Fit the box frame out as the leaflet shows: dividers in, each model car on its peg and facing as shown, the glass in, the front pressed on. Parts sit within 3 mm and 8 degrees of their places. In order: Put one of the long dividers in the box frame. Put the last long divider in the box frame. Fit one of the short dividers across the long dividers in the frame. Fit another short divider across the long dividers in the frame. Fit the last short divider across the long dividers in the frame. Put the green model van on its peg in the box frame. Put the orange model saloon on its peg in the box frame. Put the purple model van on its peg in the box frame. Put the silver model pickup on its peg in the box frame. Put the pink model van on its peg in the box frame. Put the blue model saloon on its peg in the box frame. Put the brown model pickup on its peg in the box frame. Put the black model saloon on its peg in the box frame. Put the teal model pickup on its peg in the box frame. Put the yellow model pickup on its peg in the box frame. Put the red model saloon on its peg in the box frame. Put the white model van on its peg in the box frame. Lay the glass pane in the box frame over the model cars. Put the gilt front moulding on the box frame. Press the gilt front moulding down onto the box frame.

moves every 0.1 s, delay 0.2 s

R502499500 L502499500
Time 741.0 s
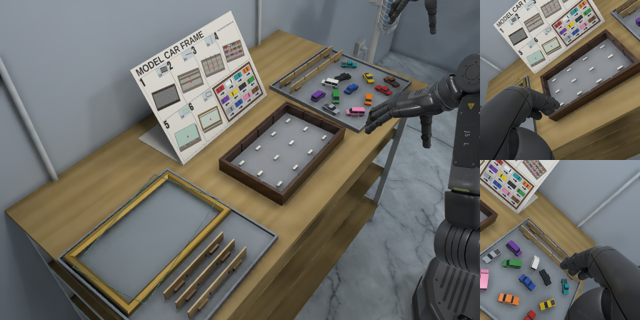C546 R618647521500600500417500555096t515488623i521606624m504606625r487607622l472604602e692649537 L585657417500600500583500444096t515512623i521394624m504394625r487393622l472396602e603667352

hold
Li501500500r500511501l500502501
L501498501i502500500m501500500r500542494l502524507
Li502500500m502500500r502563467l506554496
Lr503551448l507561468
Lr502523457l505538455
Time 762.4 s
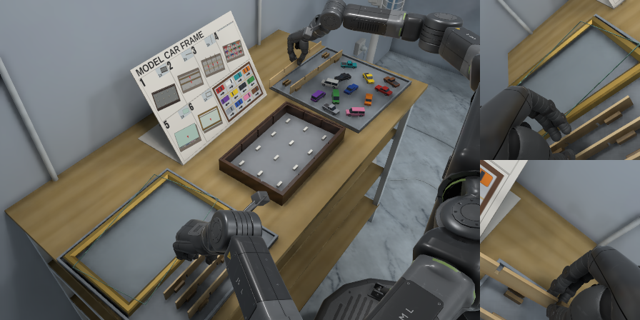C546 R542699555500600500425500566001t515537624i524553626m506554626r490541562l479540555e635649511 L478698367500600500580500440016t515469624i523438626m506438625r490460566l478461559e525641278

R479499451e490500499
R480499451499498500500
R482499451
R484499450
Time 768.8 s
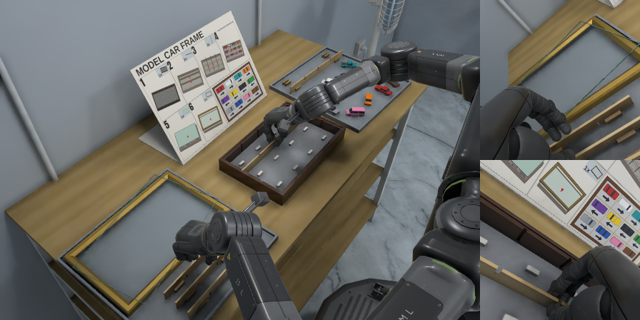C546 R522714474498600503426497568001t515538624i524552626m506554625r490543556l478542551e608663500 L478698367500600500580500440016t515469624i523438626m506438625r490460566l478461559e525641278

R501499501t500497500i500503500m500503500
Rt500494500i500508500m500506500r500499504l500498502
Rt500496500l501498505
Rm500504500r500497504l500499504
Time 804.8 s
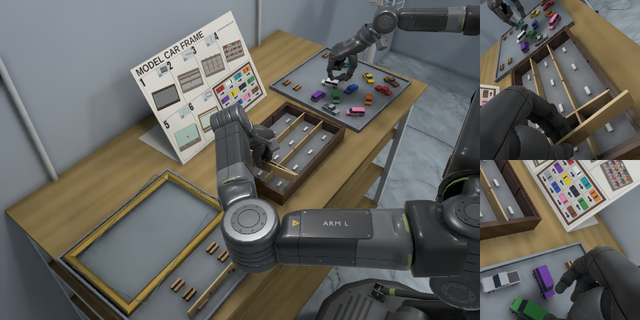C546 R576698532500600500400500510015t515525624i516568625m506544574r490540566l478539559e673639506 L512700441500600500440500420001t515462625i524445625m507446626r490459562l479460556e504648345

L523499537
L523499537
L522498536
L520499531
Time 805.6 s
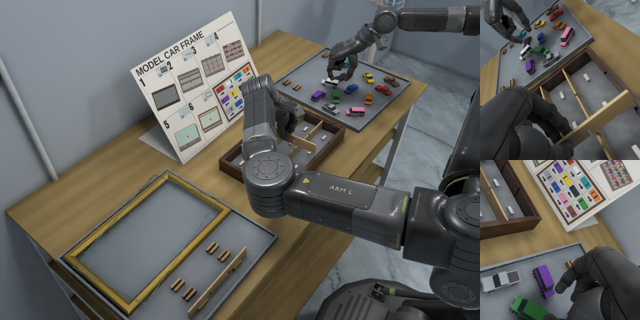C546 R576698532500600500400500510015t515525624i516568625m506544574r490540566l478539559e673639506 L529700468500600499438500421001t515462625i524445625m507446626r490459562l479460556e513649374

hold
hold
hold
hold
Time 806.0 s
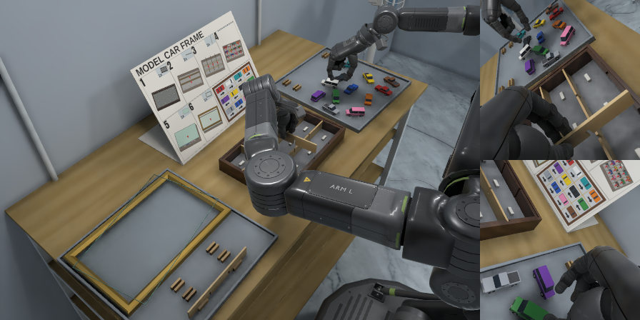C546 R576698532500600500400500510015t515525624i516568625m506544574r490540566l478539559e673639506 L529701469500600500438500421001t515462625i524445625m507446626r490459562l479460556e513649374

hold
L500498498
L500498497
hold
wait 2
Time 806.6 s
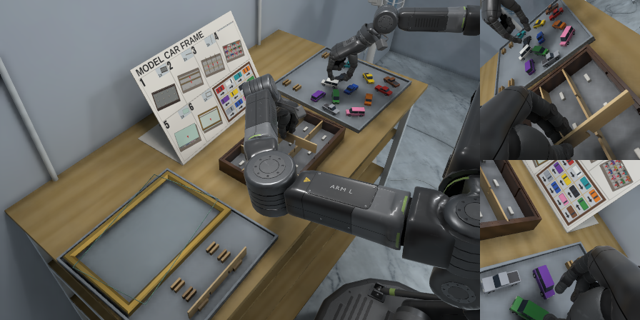C546 R576698532500600500400500510015t515525624i516568625m506544574r490540566l478539559e673639506 L529701468500600500438500421001t515462625i524445625m507446626r490459562l479460556e513649374

L500504498501505496500
L500508498501508494500
L500509498501507495500
L501505499
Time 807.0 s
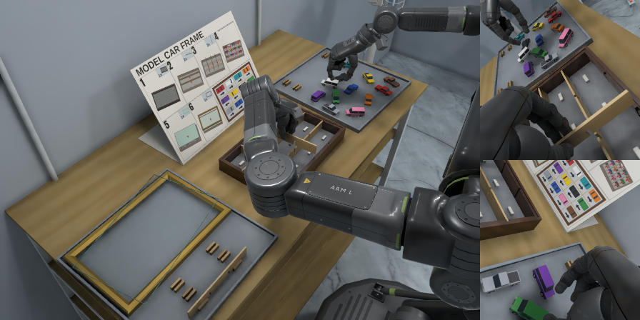C546 R576698532500600500400500510015t515525624i516568625m506544574r490540566l478539559e673639506 L529703468504600500434503425001t515462625i524445625m507446626r490459562l479460556e514652374

L501503500
L502501500e501497504
L501501500
L499501500
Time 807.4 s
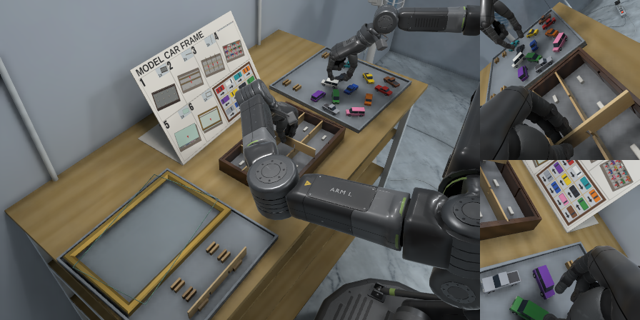C546 R576698532500600500400500510015t515525624i516568625m506544574r490540566l478539559e673639506 L529705468506600501432505427001t515462625i524445625m507446626r490459562l479460556e515654375

hold
L500501499501500501500
L500500498
L500501497
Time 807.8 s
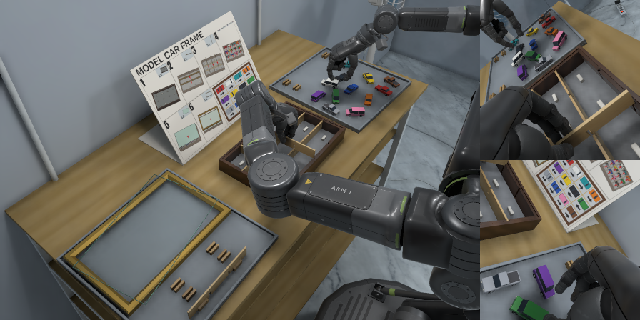C546 R576698532500600500400500510015t515525624i516568625m506544574r490540566l478539559e673639506 L529706469505600501432504427001t515462625i524445625m507446626r490459562l479460556e515653376

L500501497501500501500
L501501498501500502500
hold
L501499499
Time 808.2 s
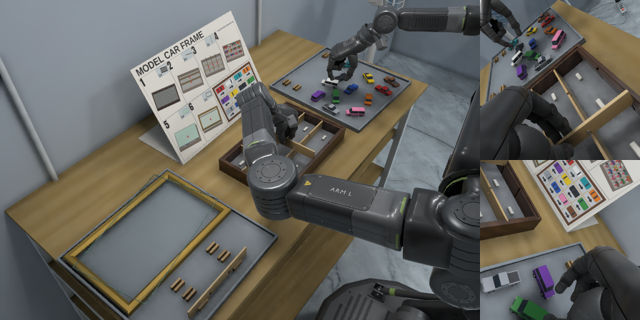C546 R576698532500600500400500510015t515525624i516568625m506544574r490540566l478539559e673639506 L529707468504600502432504427001t515462625i524445625m507446626r490459562l479460556e515654375

hold
hold
L501501498t500491497i499504499m499505497
L501504498t500487495i498506498m499507496r499499498l500499498
L500507498r499500497
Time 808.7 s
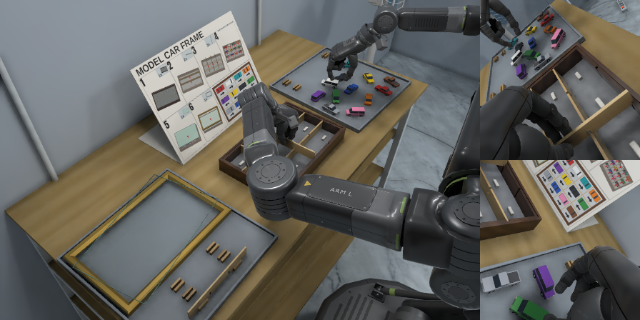C546 R576698532500600500400500510015t515525624i516568625m506544574r490540566l478539559e673639506 L529707468503600502432504427001t515462625i524445625m507446626r490459562l479460556e515653375

L500509499r500500497l500500498
L500510499r500499497l500499498
L500509499r500499497l500499498
L500507499
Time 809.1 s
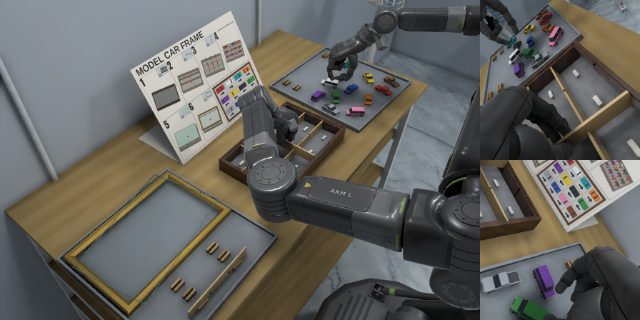C546 R576698532500600500400500510015t515525624i516568625m506544574r490540566l478539559e673639506 L529710468503600502432504427000t515461624i523445625m506447625r490459559l479460554e515656375

L500505499r500499498l500499498
hold
hold
hold
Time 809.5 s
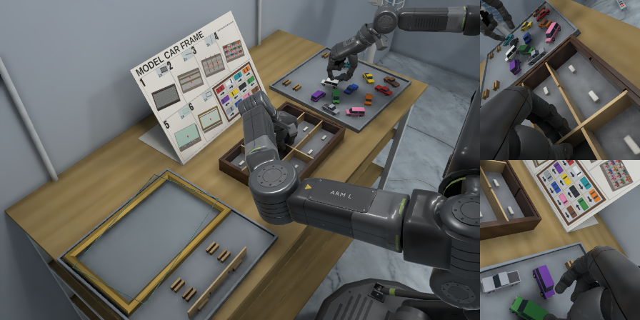C546 R576698532500600500400500510015t515525624i516568625m506544574r490540566l478539559e673639506 L529713468503600502432504427000t515461624i523445625m506447625r490458556l478458551e516657375

L501500498t500494498i500503499m500503498
Lt500499500i500501500m500501500
Lt500501500i500499500m500499500
Lt500501500i500498500m500498500
L500500499t500502500i500497500m500498500
Lt500503500i500497500m500497500
Lt500506500i500494500m500493500r500501504l500500502
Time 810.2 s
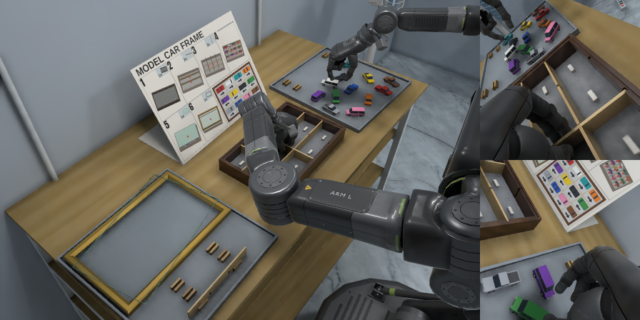C546 R576698532500600500400500510015t515525624i516568625m506544574r490540566l478539559e673639506 L529714468503600502432504427003t514463625i523444625m506445626r490457556l478458551e516657375

Li500496500l501502505
Li500497500r500503504l501504505
Lt501501500r500501505l501502505
Ll500500503
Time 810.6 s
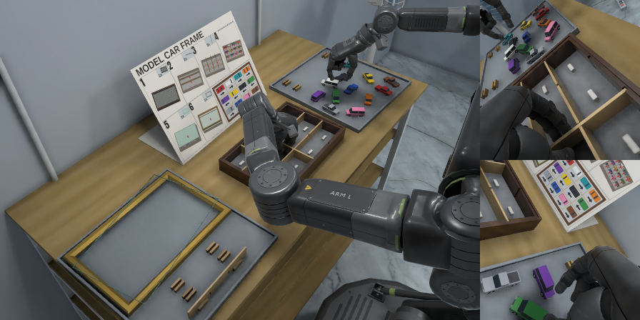C546 R576698532500600500400500510015t515525624i516568625m506544574r490540566l478539559e673639506 L529714468503600502432504427015t514468625i523438625m506438626r490458559l478459554e516658375

Lr500500504l500500503
hold
Lr500500502
L501498499
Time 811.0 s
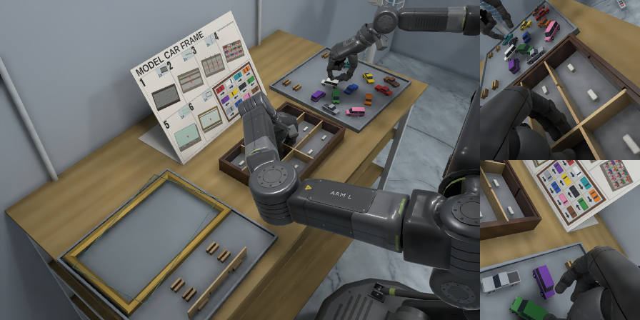C546 R576698532500600500400500510015t515525624i516568625m506544574r490540566l478539559e673639506 L529714468503600502432504427016t515469625i523438625m506438626r490460565l478461559e516657375

L500497499
L500494498
L500489498
L499480497
L497471496
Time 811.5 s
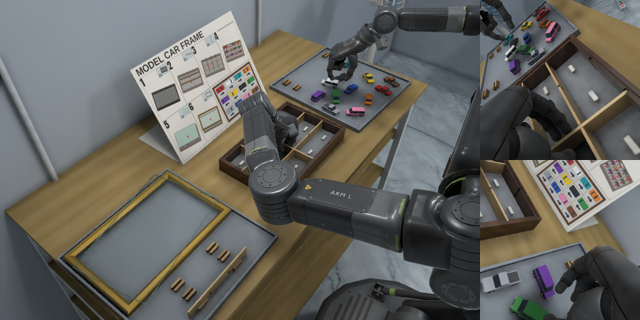C546 R576698532500600500400500510015t515525624i516568625m506544574r490540566l478539559e673639506 L529713468503600502432504427016t515469625i523438625m506438626r490459566l478461559e516657375

L491470487e489483489
L481475474e485485477
L470483461e483492465
L464491452e483497458
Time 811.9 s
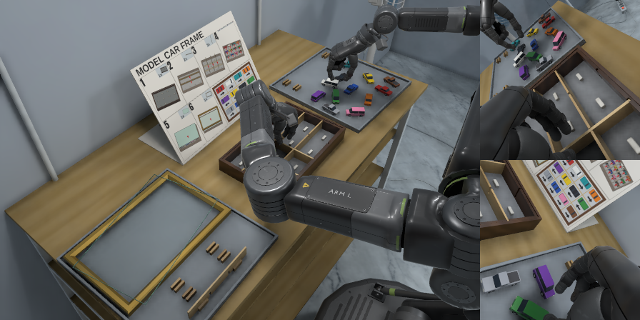C546 R577698532500600500400500510015t515525624i516568625m506544574r490540566l478539559e673640506 L526702464503600502432504427016t515469625i523438625m506438626r490459566l478461559e511651370

L463498447500499499500e485500454
L465499445e488501452
L467499445500493500500e491499446
L470500443499483500500
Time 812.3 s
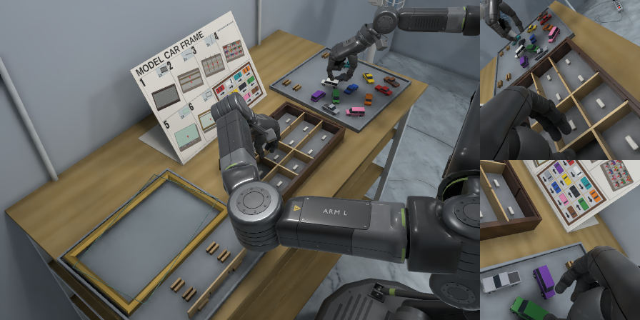C546 R576698532500600500400500510015t515525624i516568625m506544574r490540566l478539559e673639506 L511700444503600503433504426016t515469625i523438625m506438626r490459566l478461559e505650351

L471499441499472500500
L473499439499465500500
L476499438499461501500e511487425
L479499438499460500500e517484429
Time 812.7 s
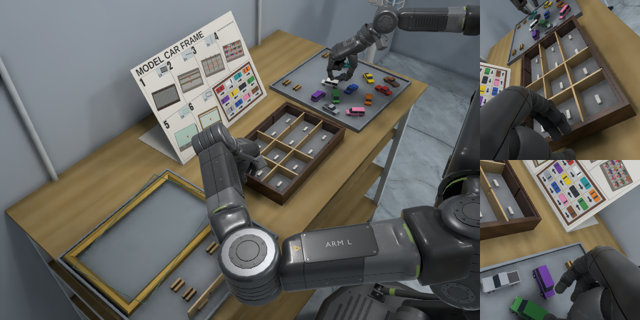C546 R576698532500600500400500510015t515525624i516568625m506544574r490540566l478539559e673639506 L499700421502600503461503408016t515469625i523438625m506438626r490459566l478461559e504649323

L481499438499460500500
L483499437499459500500
L486500437499459500500
L488501437499459499500
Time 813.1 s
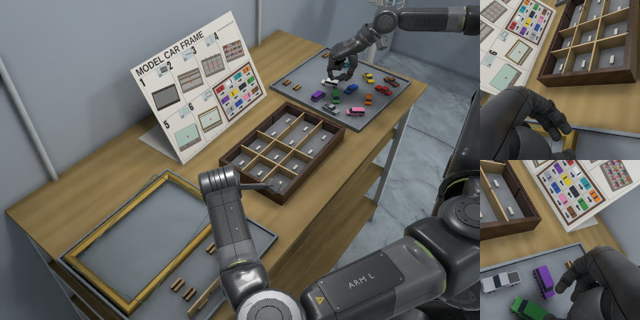C546 R576698532500600500400500510015t515525624i516568625m506544574r490540566l478539559e673639506 L491700396500600502516502401016t515469625i523438625m506438626r490459566l478461559e513643296

L490508437499460499500
L491516439499462499500
L494520450499468500500
L496517467499478500500
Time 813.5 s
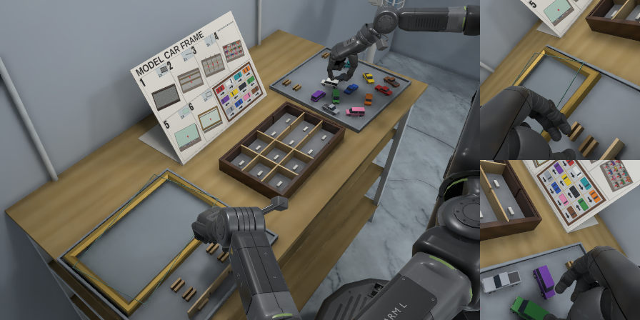C546 R576698532500600500400500510015t515525624i516568625m506544574r490540566l478539559e673639506 L487703371500600501565501424016t515469625i523438625m506438626r490459566l478461559e526641278

L498511483499488500500
L499505493
hold
hold
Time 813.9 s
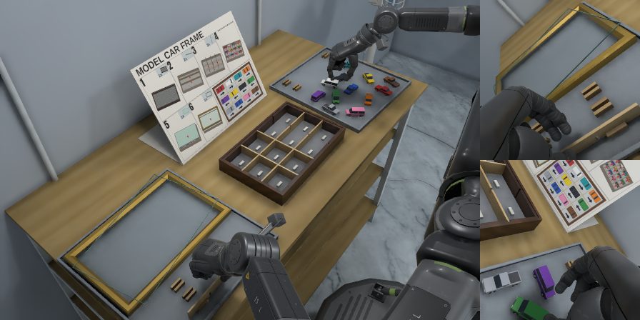C546 R577698532500600500400500510015t515525624i516568625m506544574r490540566l478539559e673639506 L486708362500600500579500439016t515469625i523438625m506438626r490459566l478461559e530641274

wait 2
L500500501
hold
L499500501
hold
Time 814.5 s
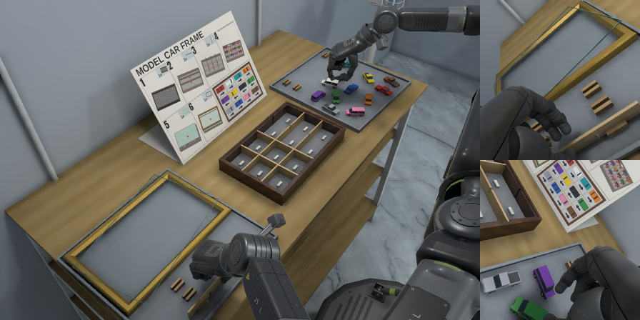C546 R576698532500600500400500510015t515525624i516568625m506544574r490540566l478539559e673639506 L486708362500600500579500439016t515469625i523438625m506438626r490459566l478461559e530641274

hold
hold
L500506500
L501511500
L501514500
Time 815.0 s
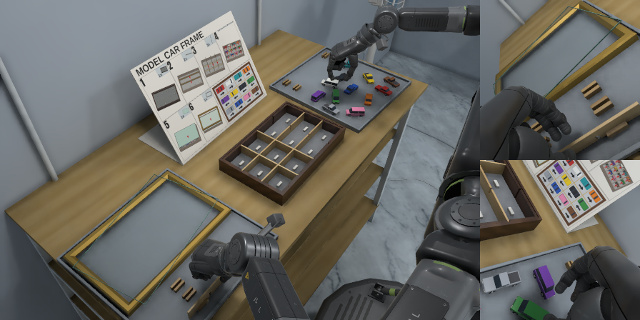C546 R577698532500600500400500510015t515525624i516568625m506544574r490540566l478539559e673639506 L485709362500600500579500439016t515469625i523438625m506438626r490459566l478461559e530641274

L500511500
L500507500
hold
hold
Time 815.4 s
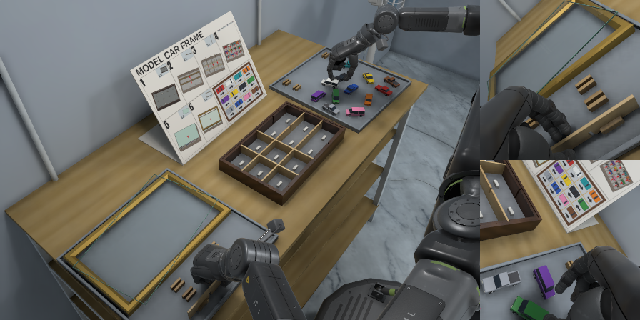C546 R576698532500600500400500510015t515525624i516568625m506544574r490540566l478539559e673639506 L486713362500600500579500439016t515469625i523438625m506438626r490459566l478461559e529642275

hold
Lt500494500i500505500m500506500
hold
Lt500494500i500505500m500506500
Lt500494500i500506500m500506500
Lt500494500i500505500m500506500
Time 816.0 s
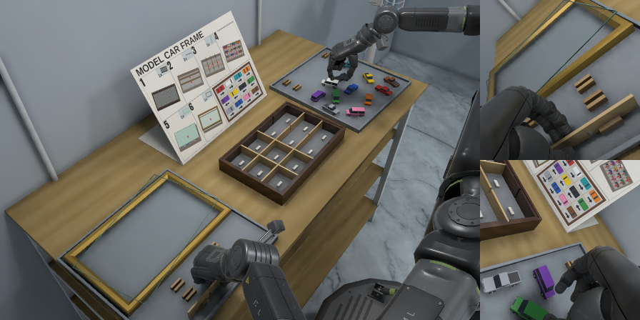C546 R576698532500600500400500510015t515525624i516568625m506544574r490540566l478539559e673639506 L486714362500600500579500439008t515465625i523441626m506442626r490459566l478461559e529642275

Lt500499499i500506499m500501499
Lt500494498i500502499m500503498
Lt501489496i499503498m500504497r500500498l501499498
Lt501485495i498504498m499506497r500500497
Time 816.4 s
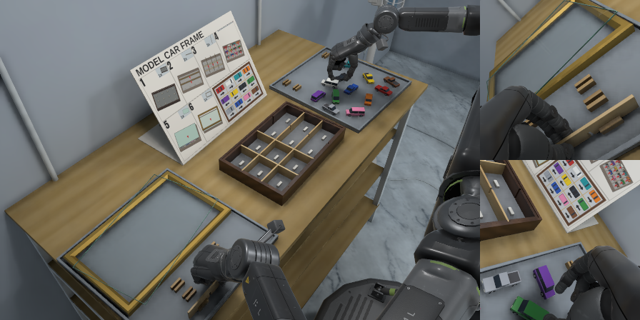C546 R577698532500600500400500510015t515525624i516568625m506544574r490540566l478539559e673639506 L486713362500600500579500439001t515462625i524446626m506446626r490459566l478461559e529642275

Lm499506497l501500497
Li499505498r500500497l500500498
L500498500t501489496r500500497l500500498
L499493500t501491497i500504499m500505498l500500498
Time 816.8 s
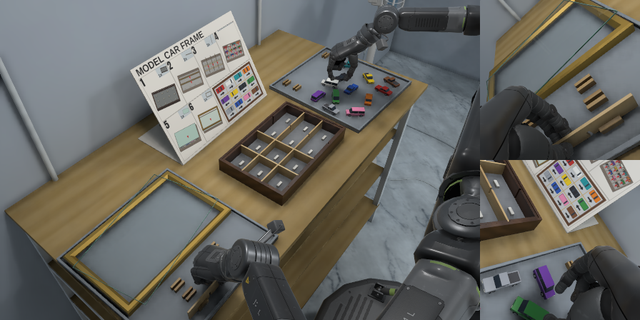C546 R576698532500600500400500510015t515525624i516568625m506544574r490540566l478539559e673639506 L486713362500600500579500439000t515460625i523446625m506446626r490459563l479460557e529642275

L499485499t501492498i499503499m500504498r500500497l500499498
L500476499t501493498l500499498
L501470501t501494498i499502499m500503498r500499499
L502472509500504500500m500503499
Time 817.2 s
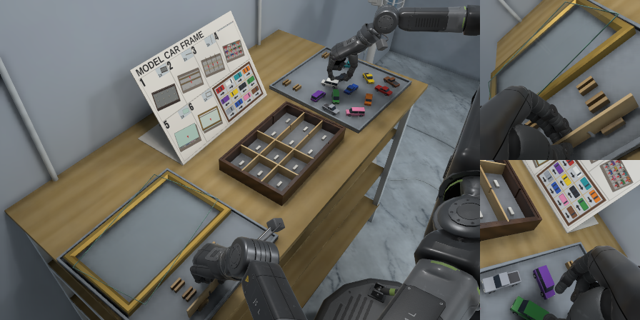C546 R576698532500600500400500510015t515525624i516568625m506544574r490540566l478539559e673639506 L485710362500600500579500439000t515461625i524445626m506446626r490460560l479460554e530641274

L502479519500510500500t500495498l500500501
L505488534500517499500r499500501e481501518
L507496545500523499500t500495499m500503499r499500502l500501502
L509499552500526500500m500502499r500500502
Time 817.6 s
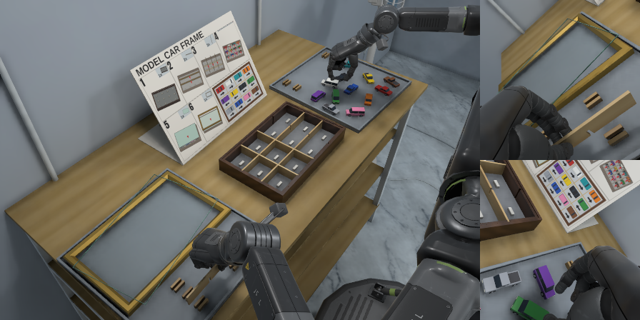C546 R577697532500600500400500510015t515525624i516568625m506544574r490540566l478539559e673639506 L486701365499600500576500435001t515461625i523445625m506446626r490459559l479459553e529640275

L511500552500527500500
L513499553501527500500
L514499552501527500500r500500501l501500501
L515499551500527500500i500502500e476502545
